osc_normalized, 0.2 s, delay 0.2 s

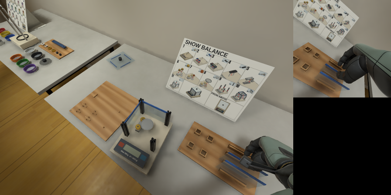R 693 -38 144, -1 1 -100, 96 29 0, 18, tips 20 38 148, 31 74 150, 8 74 150, -13 48 79. Base. Camera 347 68 661, 34 50 -79, 80 -60 -3

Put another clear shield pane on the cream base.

[0.003, -0.006, -0.013, 0.000, 0.000, 0.000, 0.69, 0.000, 0.000, 0.000, 0.000, 0.000, 0.000, 0.000, 0.000, 0.000, 0.000, 0.000, 0.000, 0.000, 0.000, 0.000]
